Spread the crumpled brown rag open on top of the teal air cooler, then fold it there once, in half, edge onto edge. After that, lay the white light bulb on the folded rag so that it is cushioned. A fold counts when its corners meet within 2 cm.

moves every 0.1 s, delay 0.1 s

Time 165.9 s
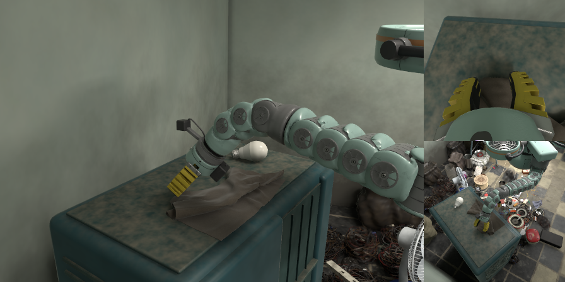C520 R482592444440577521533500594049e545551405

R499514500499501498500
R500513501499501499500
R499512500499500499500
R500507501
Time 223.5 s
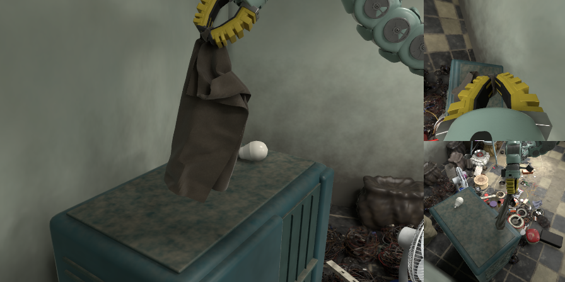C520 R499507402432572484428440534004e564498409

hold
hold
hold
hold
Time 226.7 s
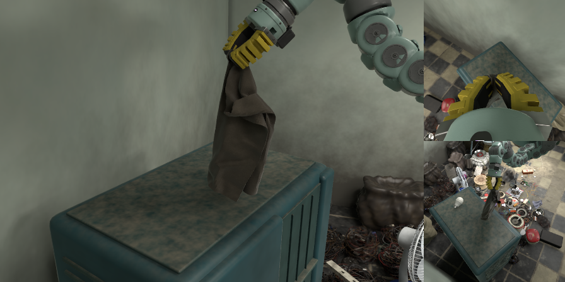C520 R511521428431572493468477592004e570512415

R490515486498502500500
R490516487497502500500
R489515486498502499500
R489515486498502499500e485513481
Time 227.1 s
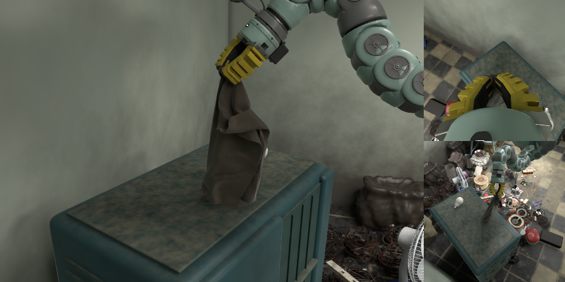C520 R506528423431572493470481594004e565517407

R487516485e485514481
R486517484499501499500e486513482
R485518482e488511482
R484517482499500499500
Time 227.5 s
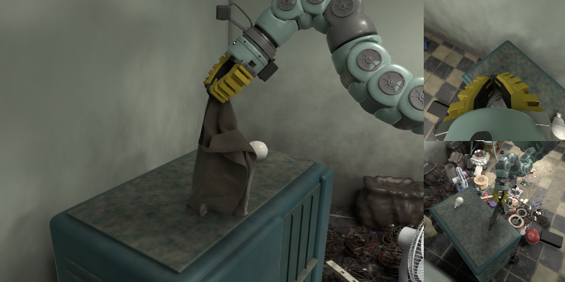C520 R501534417432573492471483594004e560522401

R484517482499499499500
R484516483499500499500
R484516482499500499500
R484515483499500500500
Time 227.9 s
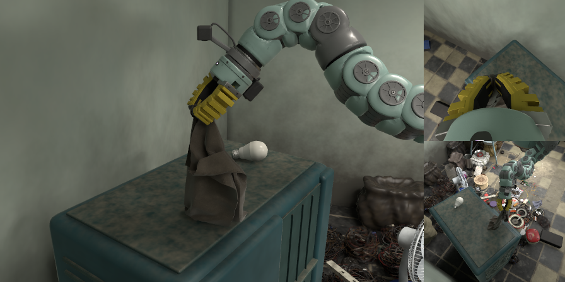C520 R494542409433574490470485594004e557526395

R484516483498500500500
R484516483
R486514484499500500500
R488513486499499499500
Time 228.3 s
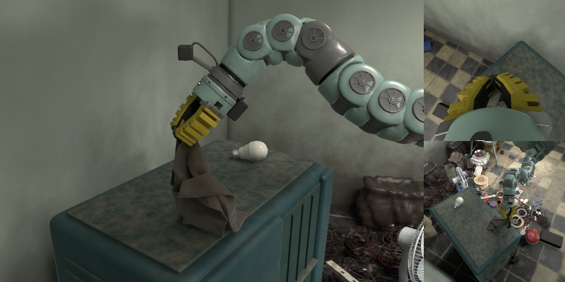C520 R486549400434574488470488594004e553529390

R493507493
R498501498
hold
hold
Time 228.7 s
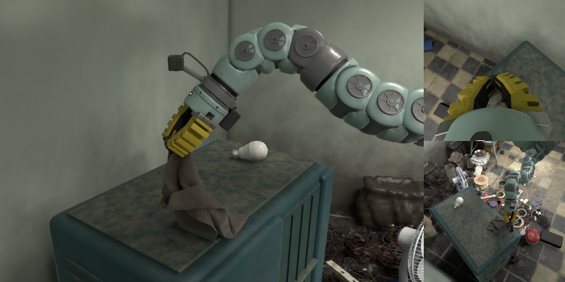C520 R484551398435575488469488594004e553530390

hold
hold
hold
hold
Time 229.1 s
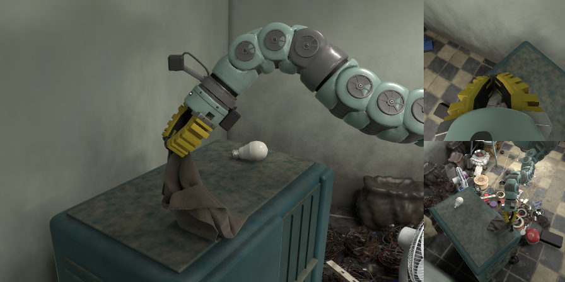C520 R484551398434575488469488594004e553530390

R500499500
Re498503500
Re497505501
Re498505503
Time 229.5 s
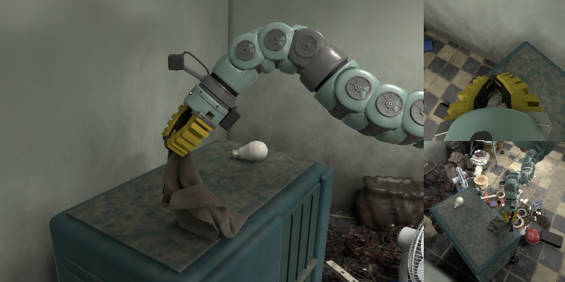C520 R484551398434575488469488594004e552531390

Re499504505
R499498500e499504505
Re499504506
Re499505507
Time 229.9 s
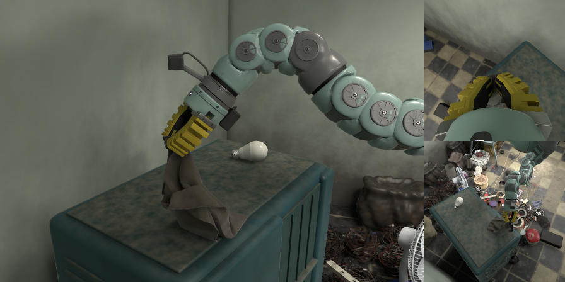C520 R484551398435575488469488594004e552532391

Re499506507
Re499505508
Re499505508
Re499504508
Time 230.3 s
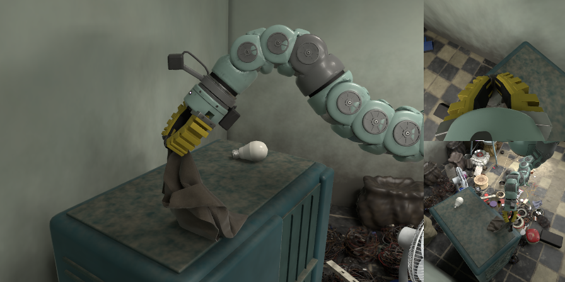C520 R484551399434574488469488594004e551535395

Re499504507
Re500503507
Re499502506
Re500502504
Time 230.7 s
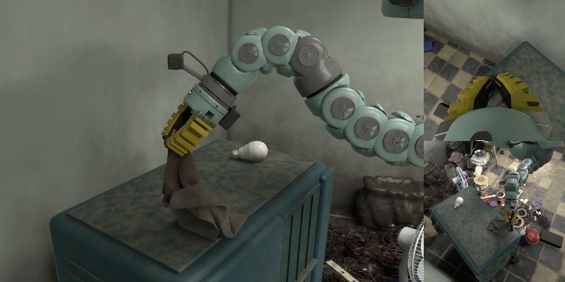C520 R484551398435575488469488594004e551536398

R499500500e500502503
Re501502502
hold
hold
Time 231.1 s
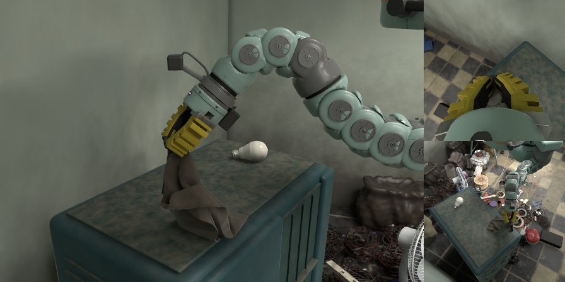C520 R484551398435575488469488594004e551537400

hold
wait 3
R494506494499500501500
R488511488
R485515483499501501500
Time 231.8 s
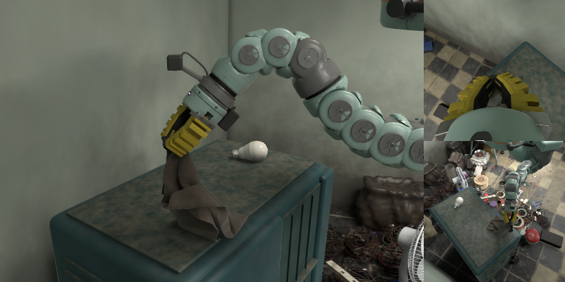C520 R483552398434574487469489595004e550538399

R484517482499501501500
R483518482499501501500
R484518483499502501500
R483518482498502502500
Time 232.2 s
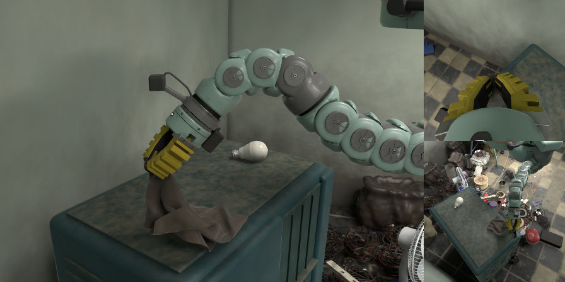C520 R476559390433573487470490595004e547541394

R484520481498501502500e494508490
R484519483498502503500e494507492
R484519483497502502500
R484519483497503502500
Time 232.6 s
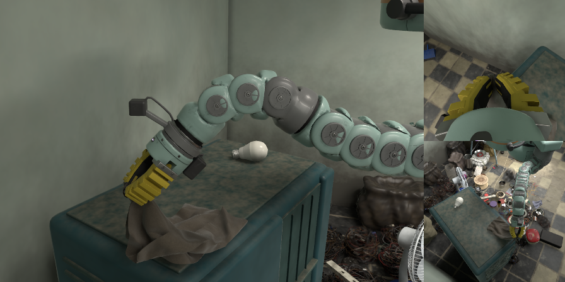C520 R468568382430570486473492596004e543544388

R484521484497503503500
R485520483497502503500
R486521484497502503500
R486519486498503503500
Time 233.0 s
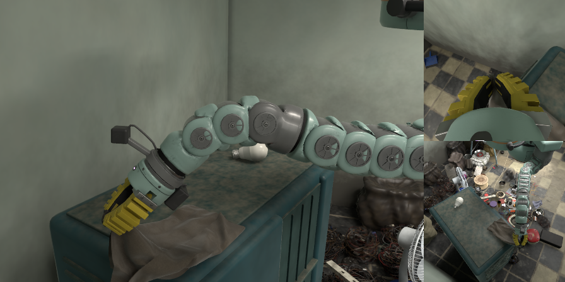C520 R462575376428568486476496597004e540547385

R488520487498502502500
R488519487498502503500
R488520488498502503500
R490519488498502503500
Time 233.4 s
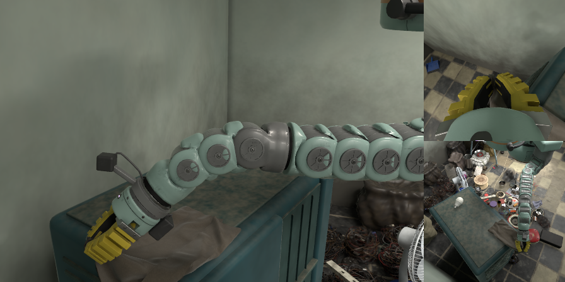C520 R456584370425564486480498598004e536549380

R491516491
R495510494499501501500
hold
R499500500
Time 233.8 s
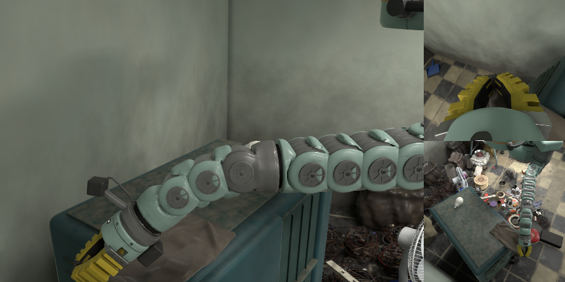C520 R452590366423562485481500598004e533552376

hold
hold
hold
hold
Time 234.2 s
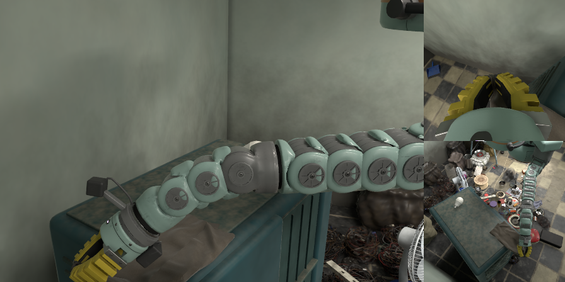C520 R452590366422561485482500598004e533552375

hold
hold
hold
hold
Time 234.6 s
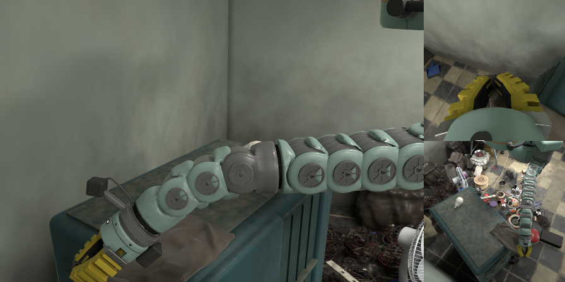C520 R452590366423562485482500598004e533552375

hold
R499498494500500502500e499491498
R498495488499500503500e497483495
R498494485499500503500e497480490
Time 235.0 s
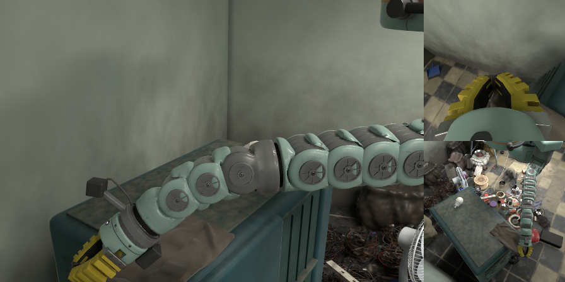C520 R452589364421560485482500598004e533551375

R497493484500500503500e496484488
R498495485500500503500
R498495486e497490488
R499496492500500501500e498491493
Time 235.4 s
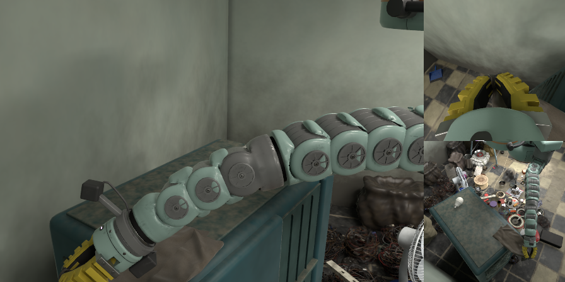C520 R451587358419556485482500598004e532545371

R500500498e500498499
R503505508
R505508513500500499500
R506510516500500498500e503503513
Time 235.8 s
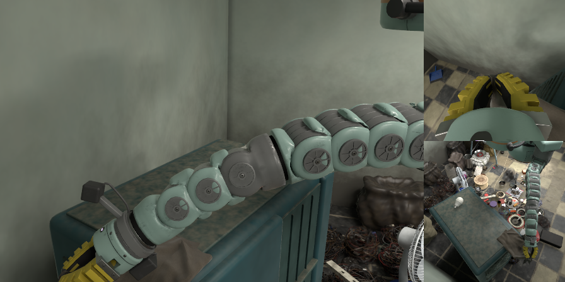C520 R451587359419556485482500598004e532543370

R506510517500500498500e503502514
R506508518500500498500
R507507519500500497500
R507505519501499497500
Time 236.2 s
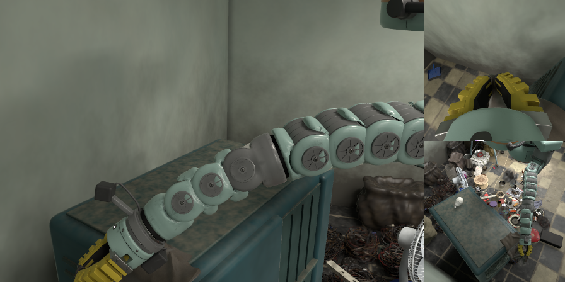C520 R454591366420559485482500598004e533545375

R506503520501500498500
R506502520500500497500
R507501520500499496500
R507501521500500497500
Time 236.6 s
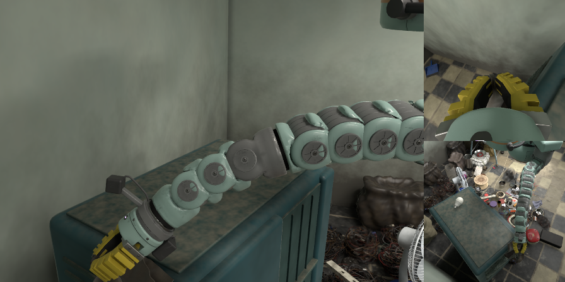C520 R457593376424563485481500598004e536545384

R507501521501500497500
R507502520501500497500
R507501521500500497500
R507500521500500497500
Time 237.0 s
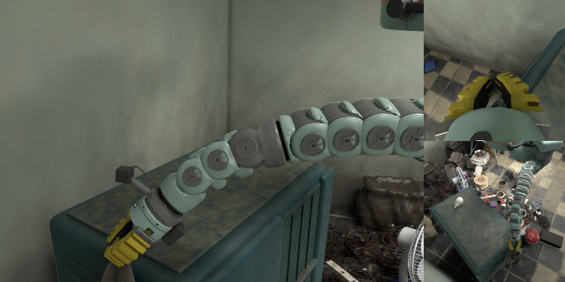C520 R460593384426566486481500598004e537545388

R507499521501500497500
R507500520501500497500
R508500520500500497500
R508500520500500497500
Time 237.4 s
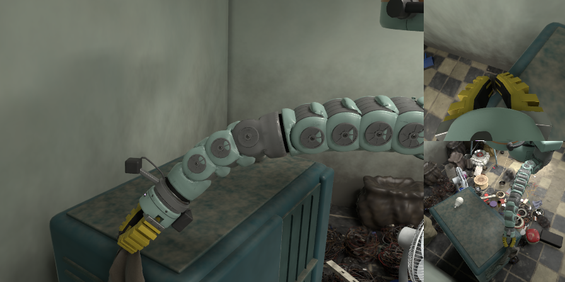C520 R463593393429569487482500598004e539544394

R508500520501500497500e506503514
R508500519501499497500e506505514
R509501520501500497500e505502512
R508500520500500497500e503499512
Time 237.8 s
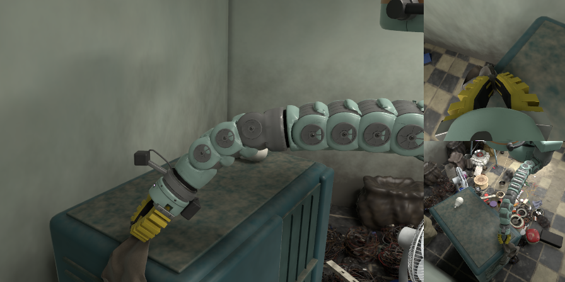C520 R467593401432572487481500598004e542545400

R506499518500500498500e503501511
R504500510
hold
R500500500
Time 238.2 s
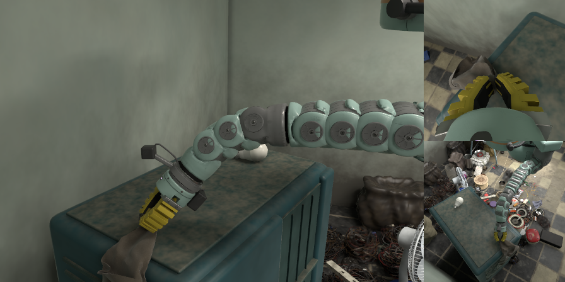C520 R470593407434574487481500598004e543546404

hold
hold
hold
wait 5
R505497508
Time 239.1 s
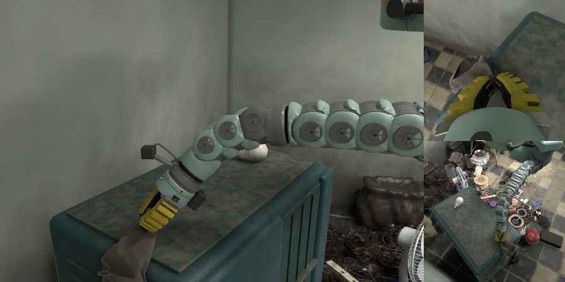C520 R469593407434574487481500598003e543546404

R511493517500500501500
R514490525500500502500
R515490527500500502500
R516491527500501502500
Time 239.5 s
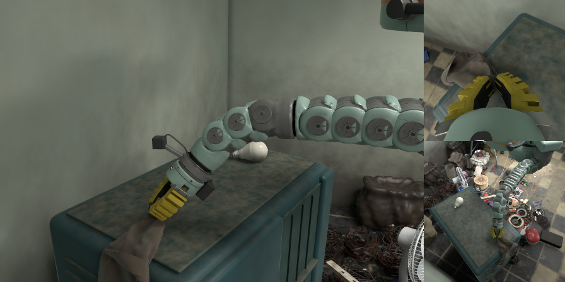C520 R474590414433573488481500598003e547544408

R517493528499501502500
R517495527499501502500
R517497528499503502500
R518499527500503502500
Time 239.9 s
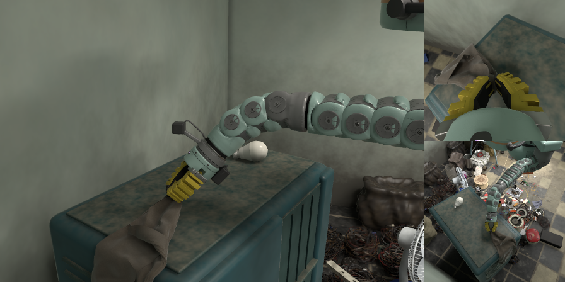C520 R483587428430571489485500599003e557545418

R518500527500504502500
R518500528499504502500
R518499528499504502500
R518499528500504502500
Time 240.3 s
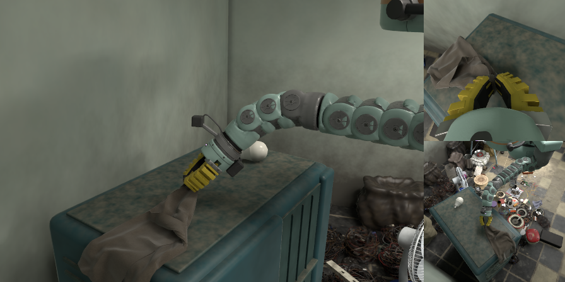C520 R490588438428569492490500599003e563547423

R519501527500504501500
R518504526500504501500
R517504525500504501500
R516504523500504501500
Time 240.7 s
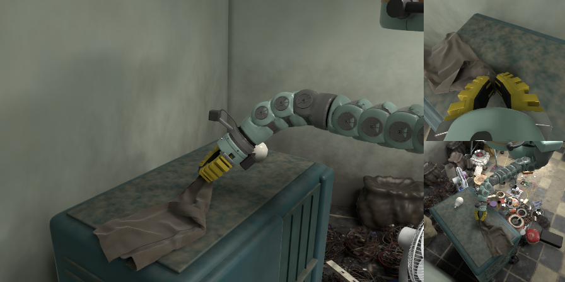C520 R498588450426567497496500600003e570550428

R515504522500505501500
R515506522500505500500
R514507521500505500500
R513507521500505500500
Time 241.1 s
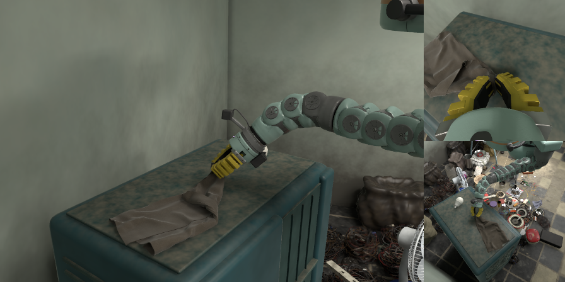C520 R504590460426567502503500600003e574553432

R514508521500505500500
R513507519500504500500
R511506515500504500500
R507503510
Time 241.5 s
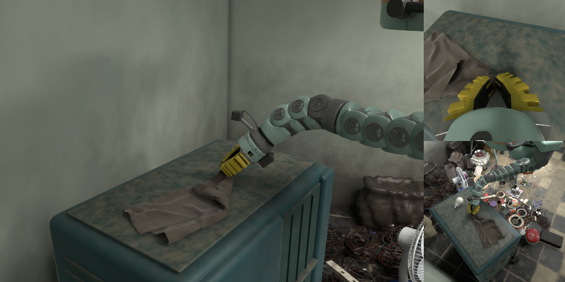C520 R510593468426567507510500600003e577555435

hold
hold
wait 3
R500504500
R500508500500500500531
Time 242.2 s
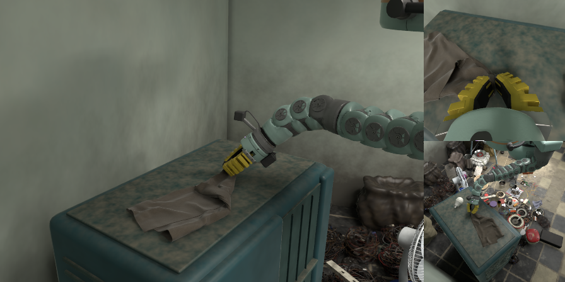C520 R511594470426567508511500599003e578556435

hold
R500501500
hold
R500500500
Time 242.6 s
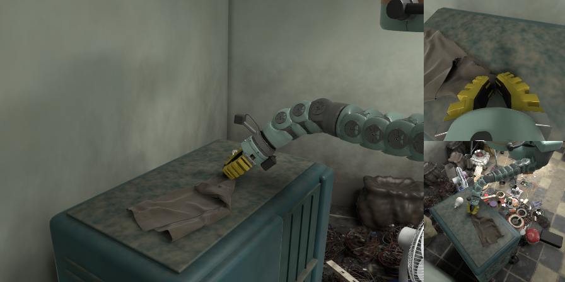C520 R511596470426567508511500599010e578557435

hold
hold
hold
R500498500
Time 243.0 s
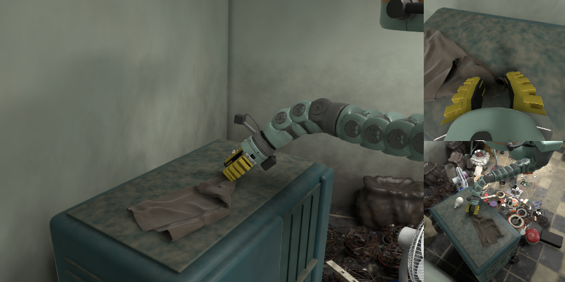C520 R511596470426567508511500599036e578557435

R502489500500501499500
R505479499500502498500
R505476497500502498500
R504477494499503498500e501498494
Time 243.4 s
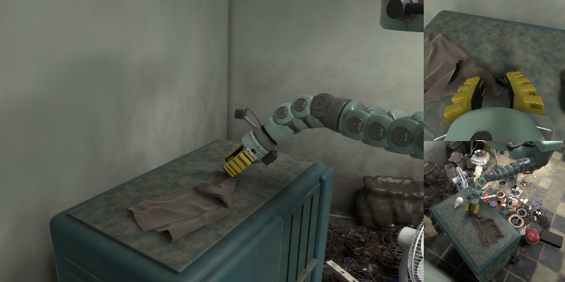C520 R512591470427568510513500599036e579554435

R503479488499504498503e496509486
R502483481499505498500e492514477
R500487475499506499500e488513472
R499487472499507499500e484509466
